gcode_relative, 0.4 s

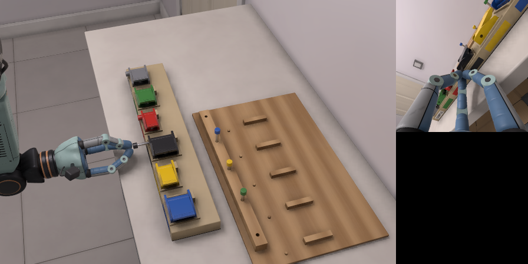R 274 416 43, 100 6 1, 1 1 -100, 1, tips 0 -7 147, 8 5 147, -8 5 147. Base. Camera 280 -265 794, 16 67 -73, 97 -23 0

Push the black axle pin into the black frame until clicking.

G91 G1 X2.2 Y0.5 Z0.0 A0.0 B0.0 C0.0 S0.8
M100 (thumb) 0.0 13.3 -7.9
M100 (index) -17.4 -9.9 -11.4
M100 (middle) 16.5 -10.3 -11.6
